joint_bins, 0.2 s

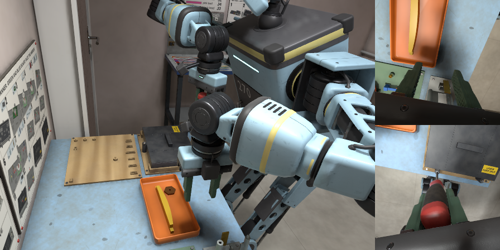R joints 134 4 -92 113 -71 81 84, 302 58 1041, -1 1 -100, 39 -92 -1, 29. L joints 111 70 -87 126 -90 91 -36, 393 317 958, 0 0 -100, -100 2 0, 51. Torso joints 432. Base. Camera 599 758 1399, -30 -82 -48, -95 29 9

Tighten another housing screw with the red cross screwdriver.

138 127 121 128 134 118 216 0 128 128 128 128 128 128 128 117 128 128 128 128
